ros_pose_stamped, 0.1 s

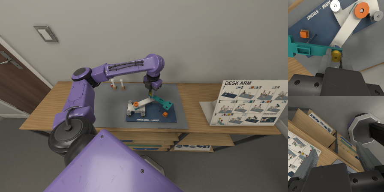R 391 -335 301, 0 0 -100, -99 10 0, 94. L 461 218 158, 0 0 -100, 14 99 0, 23. Base. Head 34 52. Camera 113 42 619, 52 34 -78, 56 -83 0
right_pose: {position: {x: 0.3908, y: -0.3353, z: 0.3014}, orientation: {x: 0.669, y: -0.743, z: 0.001, w: 0.000}}
right_gripper: {position: 0.0940}
left_pose: {position: {x: 0.4610, y: 0.2183, z: 0.1581}, orientation: {x: -0.072, y: -0.997, z: 0.000, w: 0.000}}
left_gripper: {position: 0.0231}
base: {forward: 0.0000, left: 0.0000, turn_left: 0.000}
head: {pan: 0.589, tilt: 0.901}

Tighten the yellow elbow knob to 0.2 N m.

right_pose: {position: {x: 0.3907, y: -0.3351, z: 0.3014}, orientation: {x: 0.669, y: -0.743, z: 0.000, w: 0.000}}
left_pose: {position: {x: 0.4606, y: 0.2191, z: 0.1580}, orientation: {x: -0.376, y: -0.926, z: 0.000, w: 0.000}}
left_gripper: {position: 0.0001}
